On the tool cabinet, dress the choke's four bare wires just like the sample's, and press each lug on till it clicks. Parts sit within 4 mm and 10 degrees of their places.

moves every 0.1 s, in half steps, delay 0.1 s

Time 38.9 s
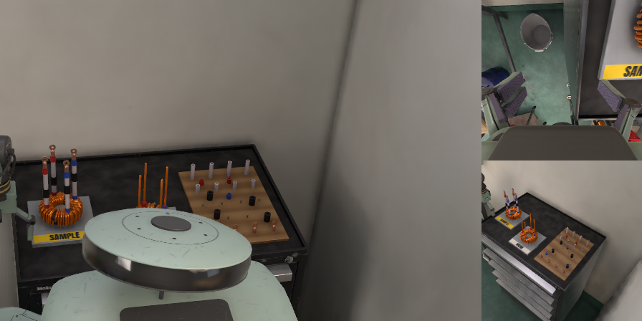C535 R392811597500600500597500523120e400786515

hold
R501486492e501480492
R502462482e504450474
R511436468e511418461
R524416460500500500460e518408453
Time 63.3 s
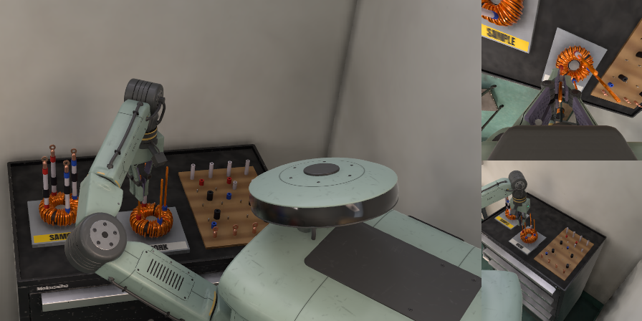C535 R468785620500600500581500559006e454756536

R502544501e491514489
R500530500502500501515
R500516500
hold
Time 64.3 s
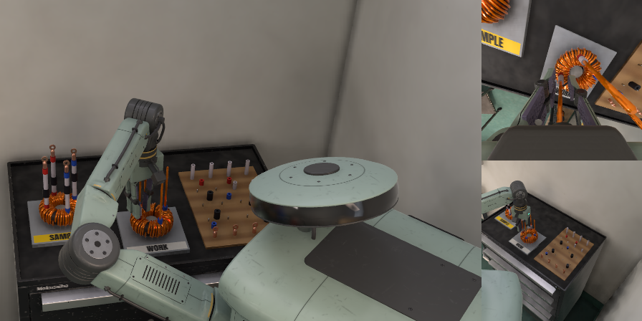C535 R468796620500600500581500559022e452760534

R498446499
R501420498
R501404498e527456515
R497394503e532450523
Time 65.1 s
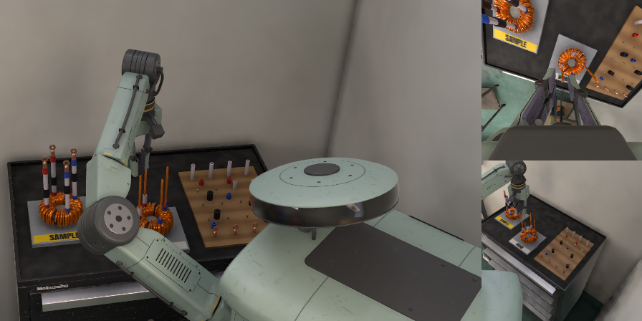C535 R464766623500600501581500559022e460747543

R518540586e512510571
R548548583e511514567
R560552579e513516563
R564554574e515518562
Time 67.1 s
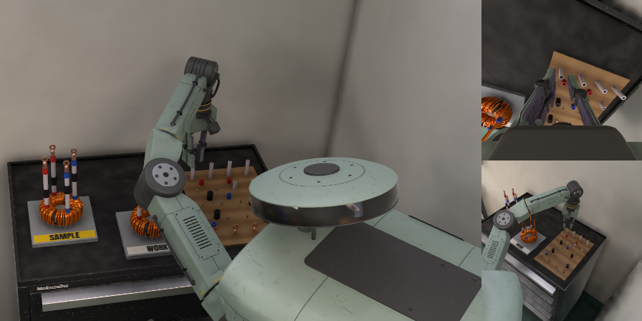C535 R497798679500600500581500558022e480762594

R500530500
R500542500e485510493
R500542500
R501534498
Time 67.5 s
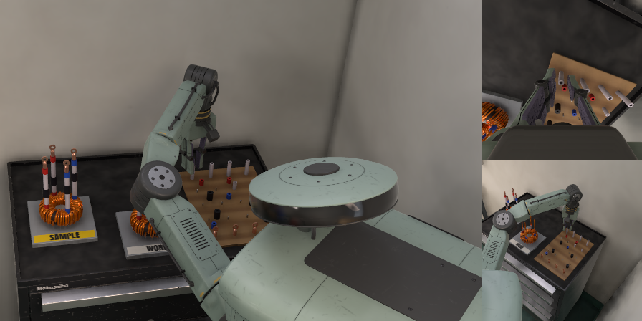C535 R497805679500600500581500558022e478763594

R498524499
R498512499
hold
hold
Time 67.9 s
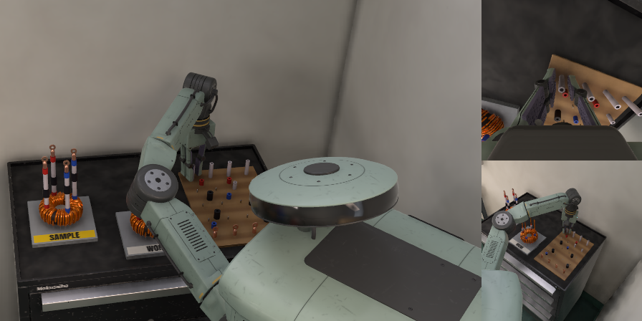C535 R497809679500600500581500558022e476765593

R500500500500500500478
hold
hold
hold
hold
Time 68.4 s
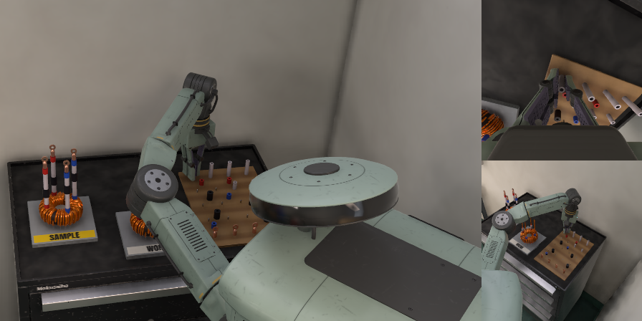C535 R497809679500600500581500558007e476765593

hold
hold
hold
hold
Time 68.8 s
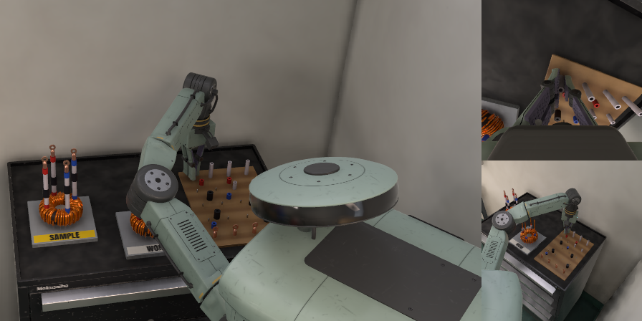C535 R497809679500600500581500558007e476765593

hold
R500476500
R499448497
R497426482
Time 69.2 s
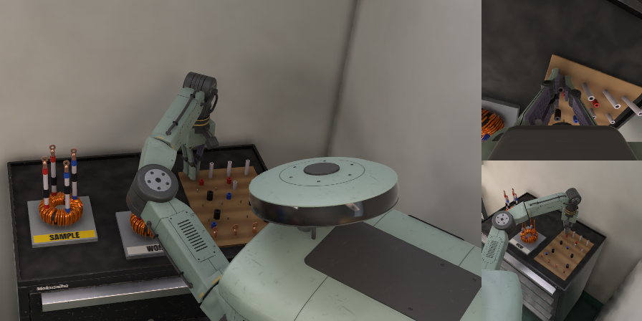C535 R497809679500600500581500558006e477765593

R497420465e503456473
R496424442
R494432424
R488440416
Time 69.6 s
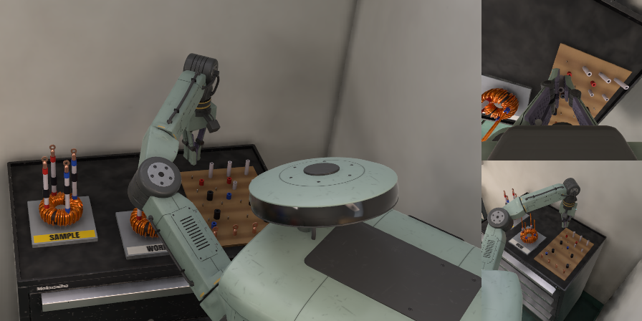C535 R497792672500600500581500558006e477757588

R483444412e460486438
R484446415e465490442
R487444413
R487444411
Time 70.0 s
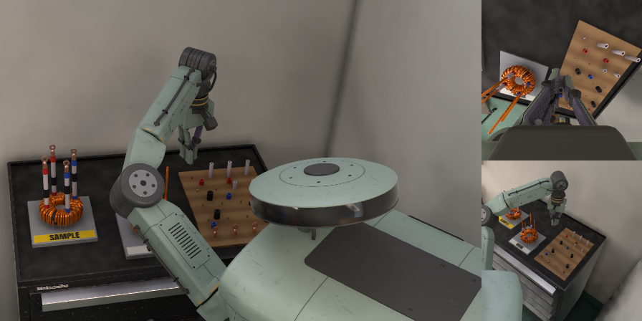C535 R495781656500600501581500558006e469752574

R486446409
R476454408
R465466410498498499500e476488420
R455480420e479490419
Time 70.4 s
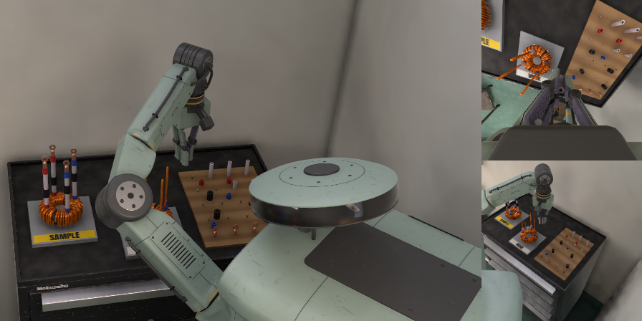C535 R491768635499600501581500558006e464748559

R454490434e485494430
R463498454e490500448
R474500470e494500468
R485500482e496500482
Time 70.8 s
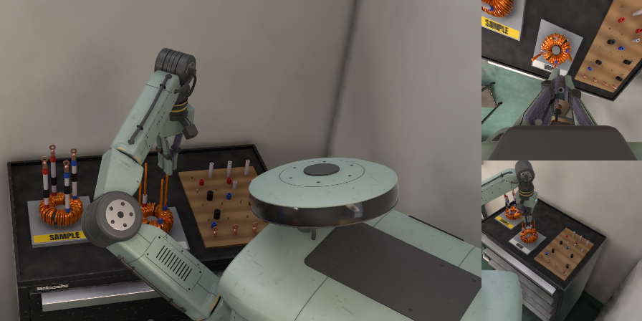C535 R483765620500600501581500559006e461747544

R492500491e499500489
hold
R498500499
hold
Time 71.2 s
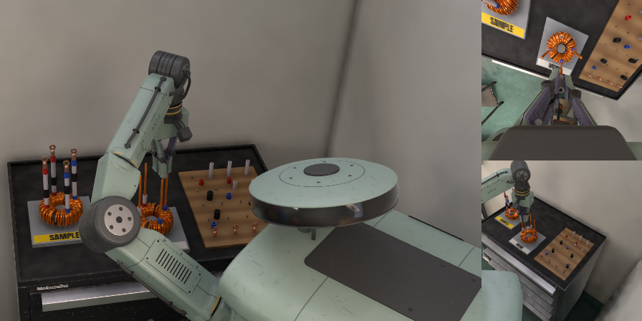C535 R481765618500600500581500559006e460747541

hold
R500506500
R502512501
R500516500
R500518500
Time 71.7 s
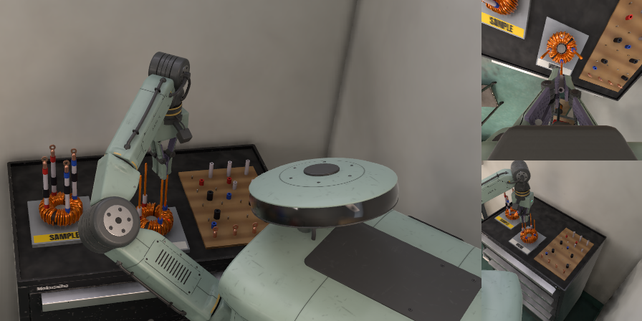C535 R481766618500600500581500559006e460747541

R500512500
hold
hold
R499520502
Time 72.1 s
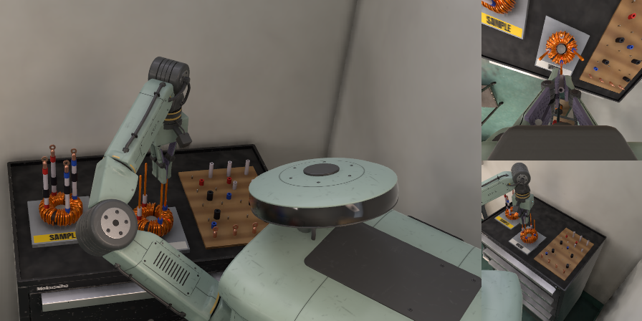C535 R481769618500600500581500559006e459749540

R499540502
R500554500
R500558500e484524486
R500562500e484524486
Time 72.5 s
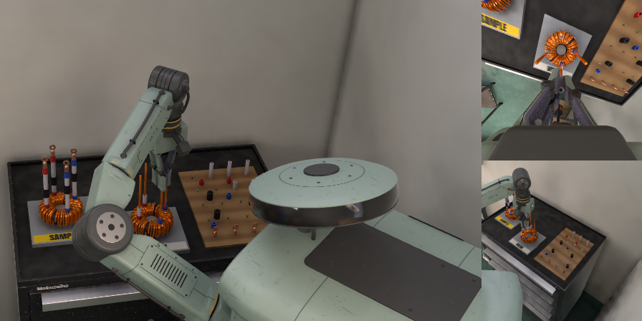C535 R481776618500600500581500559006e457752539

R500560500e485524489
R500558500
R499554502
R499544502
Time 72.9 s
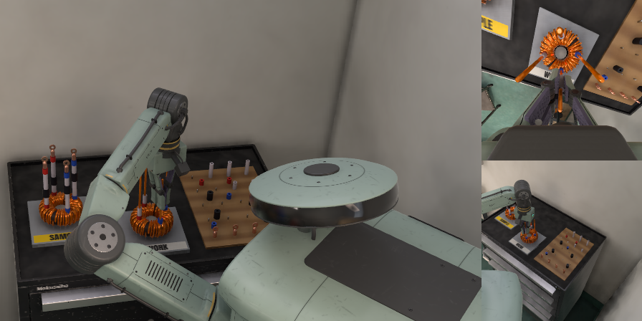C535 R481789618500600500581500559006e453757537

R499530502500500500515
R500514500
hold
R500502500
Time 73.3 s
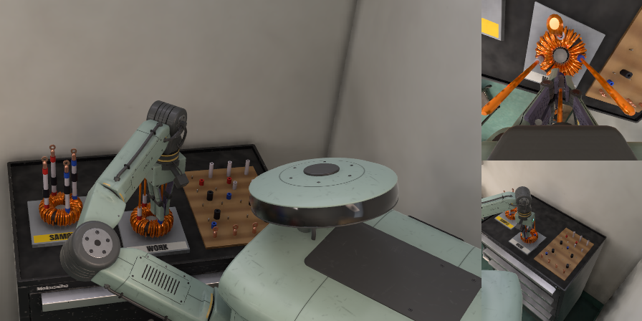C535 R481796618500600500581500559011e452761537

hold
R500500500
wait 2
R498474499
R497446497e513474500
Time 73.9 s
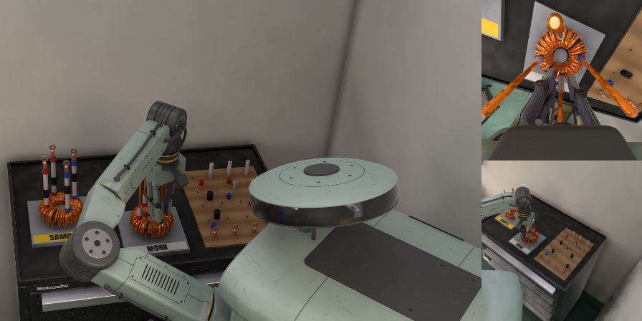C535 R481796618500600500581500559022e452761537

R497418497502500501500e519462500
R499402497e525456506
R502394501502500501500e529452514
R501400509e532454523
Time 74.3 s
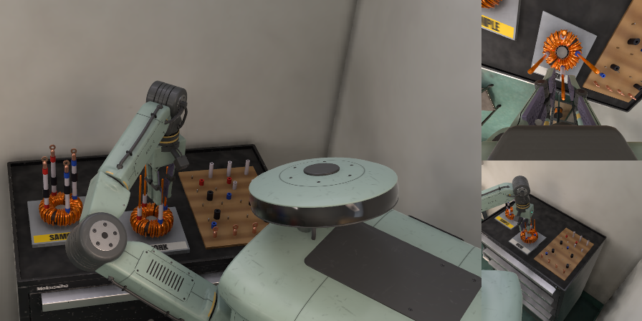C535 R480780618500600501581500559022e455753537

R493428540501500503500
R485460575
R485492596
R493510603
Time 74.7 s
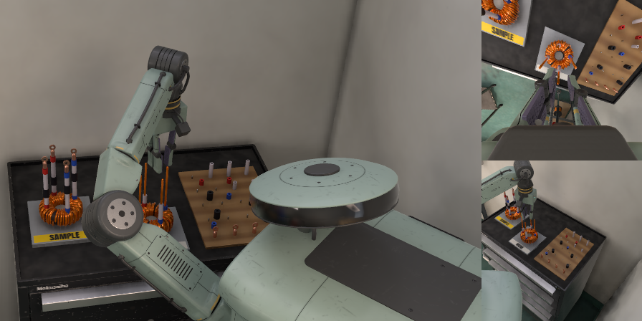C535 R479764625499600502581500559022e462746547

R515524602
R538536595502502501500e530510580
R561544583e530510569
R573544571502500501500e530512563
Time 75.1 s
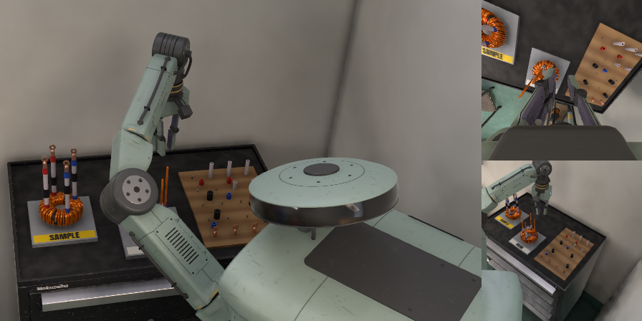C535 R481768646499600501581500559022e468748566

R580544563e530514561
R583544561500500500500e535516560
R579546560e539518561
R575546559e540520558
